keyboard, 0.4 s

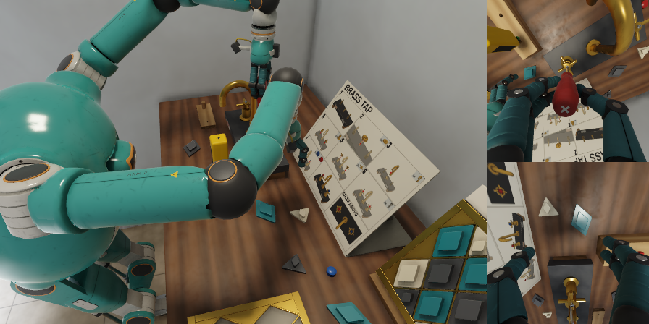R 86 541 610, 0 100 0, -97 0 -22, 104, tips 0 -61 146, 12 60 147, -12 60 147. L 44 409 776, 0 100 0, 34 0 94, 17, tips 0 17 145, 12 -19 146, -12 -16 145. Base. Camera 692, -1 65 76, 100 2 0

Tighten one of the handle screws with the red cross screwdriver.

L> a1 r1 x15
